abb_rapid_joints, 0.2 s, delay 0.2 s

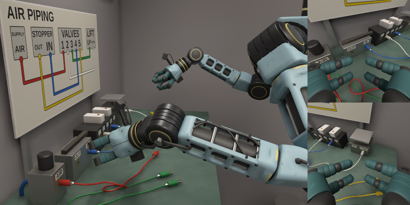R joints 42 9 -28 86 49 -67 68, 624 13 153, 48 66 -57, 81 -59 0, 22, tips 19 -19 109, 19 19 109, -19 19 109, -19 -19 109. L joints -40 19 53 126 73 -51 57, 374 493 97, 88 0 -48, -1 -100 -1, 22, tips 19 19 109, 19 -19 109, -19 -19 109, -19 19 109. Torso joints 706. Base. Camera -128 888 380, 63 -73 -25, -76 -65 0
T_ROB_R: MoveAbsJ [41.8,9.4,-28.4,86.0,48.8,-66.8,68.2], vmax, fine, tool0;
T_ROB_R: g_MoveTo 22.0;
T_ROB_R: Set_thumb [18.6,-19.0,108.9];
T_ROB_R: Set_index [18.6,19.2,109.3];
T_ROB_R: Set_middle [-18.6,19.5,108.6];
T_ROB_R: Set_ring [-18.6,-18.6,109.0];
T_ROB_L: MoveAbsJ [-40.2,18.5,53.2,126.5,73.1,-51.4,56.6], vmax, fine, tool0;
T_ROB_L: g_MoveTo 21.9;
T_ROB_L: Set_thumb [18.6,19.3,109.3];
T_ROB_L: Set_index [18.6,-18.7,109.3];
T_ROB_L: Set_middle [-18.6,-19.1,109.0];
T_ROB_L: Set_ring [-18.6,19.4,109.1];
Set_torso [706.0];
Set_base [0.0,0.0,0.0];

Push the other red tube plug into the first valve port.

T_ROB_R: MoveAbsJ [41.7,9.4,-28.4,86.0,48.8,-66.8,68.3], vmax, fine, tool0;
T_ROB_R: g_MoveTo 21.6;
T_ROB_R: Set_thumb [18.6,-19.1,109.0];
T_ROB_R: Set_index [18.6,19.2,109.2];
T_ROB_R: Set_middle [-18.6,19.5,108.5];
T_ROB_R: Set_ring [-18.6,-19.2,109.1];
T_ROB_L: MoveAbsJ [-38.9,27.2,47.7,121.3,95.4,-65.2,32.7], vmax, fine, tool0;
T_ROB_L: g_MoveTo 21.7;
T_ROB_L: Set_thumb [18.6,19.3,109.6];
T_ROB_L: Set_index [18.6,-18.8,109.3];
T_ROB_L: Set_middle [-18.6,-18.9,108.9];
T_ROB_L: Set_ring [-18.6,20.3,108.9];
Set_base [0.1,0.1,0.0];
